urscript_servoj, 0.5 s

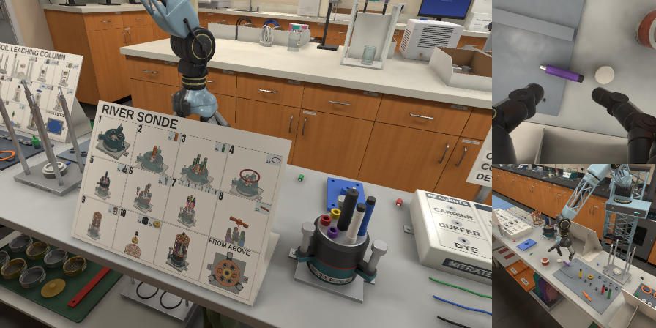R joints 1 52 -24 99 33 36 51, 710 -217 92, 0 0 -100, -9 -100 0, 62, tips 0 -51 176, 30 124 158, 0 34 178, -30 124 157. Torso joints 605. Base. Camera 3 -413 480, 86 6 -51, 11 -99 6
servoj([0.0198, 0.9110, -0.4169, 1.7265, 0.5745, 0.6305, 0.8899])
rq_move(152)
set_thumb([0.000, -0.051, 0.176])
set_index([0.030, 0.124, 0.158])
set_middle([0.000, 0.034, 0.178])
set_ring([-0.030, 0.124, 0.157])
set_torso([0.605])
set_base([0.000, 0.000, 0.0000])

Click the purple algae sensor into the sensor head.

servoj([-0.0411, 0.9449, -0.5086, 1.7099, 0.6698, 0.6892, 1.2133])
rq_move(205)
set_thumb([0.000, -0.030, 0.176])
set_index([0.030, 0.126, 0.157])
set_middle([0.000, 0.023, 0.178])
set_base([0.000, 0.000, 0.0001])
